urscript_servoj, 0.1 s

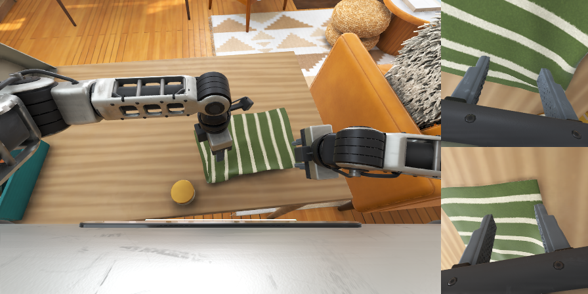R joints 44 65 -87 136 -154 72 -15, 318 -207 57, 39 4 -92, -92 -10 -39, 47. L joints 60 18 -89 102 60 -88 12, 344 13 45, -1 0 -100, -95 -31 1, 58. Torso joints 448. Base. Head 0 63. Camera 103 0 520, 45 0 -89, 0 -100 0
servoj([0.7749, 1.1302, -1.5130, 2.3807, -2.6845, 1.2487, -0.2638]) # right
rq_move(145) # right
servoj([1.0392, 0.3216, -1.5541, 1.7831, 1.0518, -1.5288, 0.2166]) # left
rq_move(120) # left
set_torso([0.448])
set_base([0.000, 0.000, 0.0000])
set_head([0.0001, 1.1003])

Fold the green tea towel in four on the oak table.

servoj([0.8411, 1.1141, -1.4746, 2.3631, -2.5235, 1.2891, -0.3231]) # right
servoj([1.0317, 0.3211, -1.5146, 1.7472, 1.0534, -1.5431, 0.3225]) # left
set_base([0.000, 0.000, -0.0003])
set_head([0.0022, 1.0992])
